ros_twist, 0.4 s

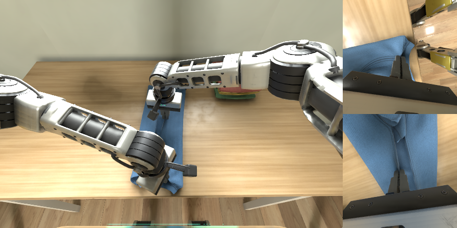R 461 22 826, 7 0 -100, 14 99 1, 3. L 233 20 826, 0 -14 -99, -89 46 -6, 2. Base. Head 0 54. Camera 113 0 1324, 58 0 -81, 0 -100 0

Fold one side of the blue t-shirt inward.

right_twist: {linear: {x: 0.001, y: -0.017, z: 0.031}, angular: {x: 0.00, y: 0.02, z: 0.07}}
right_gripper: {position: 0.004}
left_twist: {linear: {x: -0.005, y: -0.019, z: 0.032}, angular: {x: -0.02, y: 0.00, z: 0.11}}
left_gripper: {position: 0.001}
cmd_vel: {linear: {x: 0.000, y: 0.000}, angular: {z: 0.000}}
head: {pan: 0.00, tilt: 0.00}
